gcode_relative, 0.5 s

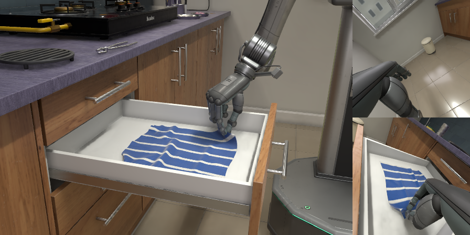R 400 -435 608, 1 -1 -100, 70 -72 1, 0, tips 18 43 146, 21 58 147, 8 53 76, -11 48 68, -25 48 62. L 729 265 913, 0 0 -100, -100 0 0, 114, tips 18 13 147, 25 -124 148, 5 -125 149, -15 -125 145, -33 -123 122. Camera 1328 -280 998, -89 -29 -35, -31 95 1

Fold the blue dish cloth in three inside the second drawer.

T1 G91 G1 X9.7 Y-7.6 Z18.2 A1.1 B0.7 C5.2 S0.0
T1 M100 (thumb) -0.6 -3.2 2.2
T1 M100 (index) -0.9 2.4 2.2
T1 M100 (ring) -0.3 3.2 -1.3
T1 M100 (little) -0.6 1.2 -1.0
T2 G91 G1 X-0.1 Y-0.3 Z0.2
